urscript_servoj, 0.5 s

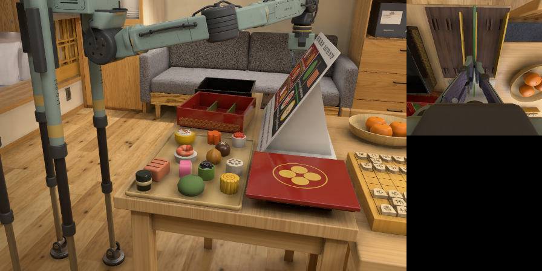R joints 9 102 -87 63 99 -98 -36, 817 249 862, 2 0 -100, 100 0 2, 3. Torso joints 553. Base. Camera 751 -1067 1133, -18 91 -37, 98 21 2
servoj([0.1592, 1.7850, -1.5144, 1.0979, 1.7211, -1.7057, -0.6205])
rq_move(249)
set_torso([0.553])
set_base([0.000, 0.000, 0.0000])

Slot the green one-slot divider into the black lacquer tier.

servoj([0.3601, 1.7807, -1.4403, 1.5855, 1.7790, -1.6944, -0.3233])
rq_move(255)
set_torso([0.558])
